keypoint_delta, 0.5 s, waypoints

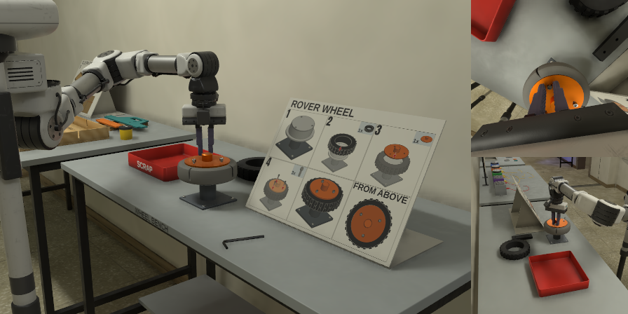R -81 313 1267, 1 100 0, 100 -1 -1, 16. Base. Camera 438, 0 25 97, 100 0 0

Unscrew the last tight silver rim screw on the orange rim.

R500501500520499533479500470 B500500500
